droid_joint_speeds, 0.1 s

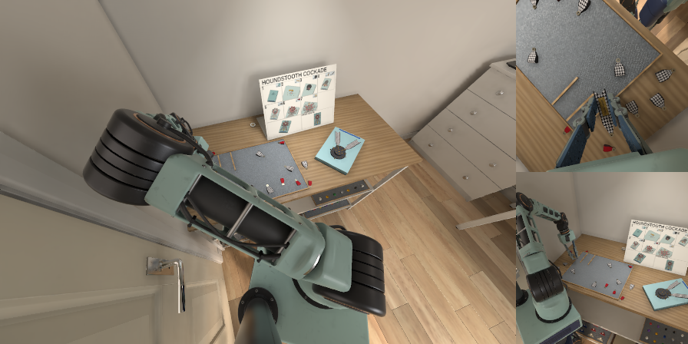R joints -85 57 -38 87 25 54 133, 332 430 80, 9 -22 -97, -100 0 -9, 25. Torso joints 430. Base. Camera -14 150 730, 50 11 -86, 22 -98 0

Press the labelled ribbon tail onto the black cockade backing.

[0.34, -0.37, 0.05, 0.56, -0.14, -0.41, -0.84, 1.00, 0.000, 0.000, 0.000, 0.00]
